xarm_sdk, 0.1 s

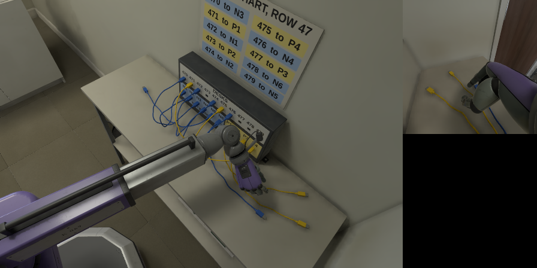R 811 -166 92, 55 -30 -78, -47 -89 1, 8, tips 15 28 122, 15 67 123, 6 36 87, -9 32 79, -18 32 70. Base. Camera 419 -312 873, 33 46 -82, 85 -52 5
arm.set_servo_cartesian([810.7, -165.9, 91.8, 179.4, -38.9, -27.4])
arm.set_gripper_position(77)
arm.move_thumb(14.8, 28.2, 121.5)
arm.move_index(15.2, 66.9, 122.8)
arm.move_middle(6.4, 36.4, 86.9)
arm.move_ring(-8.8, 31.6, 78.7)
arm.move_little(-18.1, 32.0, 70.0)
base.move(0.0, 0.0, 0.0)

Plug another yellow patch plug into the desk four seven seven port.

arm.set_servo_cartesian([819.6, -231.0, 76.9, 179.2, -39.6, -32.2])
arm.move_thumb(14.9, 28.3, 121.5)
arm.move_index(15.1, 66.6, 122.7)
arm.move_middle(6.6, 36.1, 86.7)
arm.move_ring(-9.2, 31.7, 77.7)
arm.move_little(-17.8, 32.1, 70.5)
base.move(0.0, -0.1, 0.0)
